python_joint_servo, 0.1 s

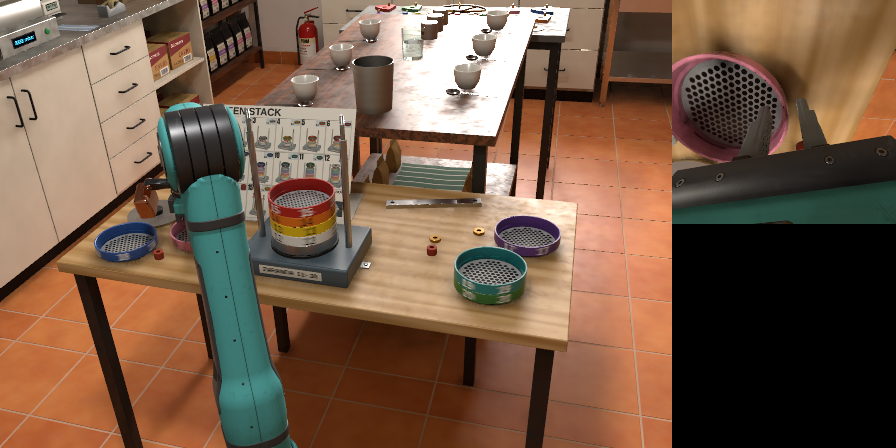R joints -61 9 108 0 63 -72, 375 568 45, 0 0 -100, -73 -69 0, 30. Base. Camera -422 -681 876, 62 61 -49, 67 -74 -6
arm.servo_j([-1.066, 0.157, 1.886, -0.002, 1.097, -1.261])
arm.gripper.move(0.030)
base.move(0.000, 0.000, 0.000)

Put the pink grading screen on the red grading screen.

arm.servo_j([-1.066, 0.167, 1.904, -0.002, 1.068, -1.261])
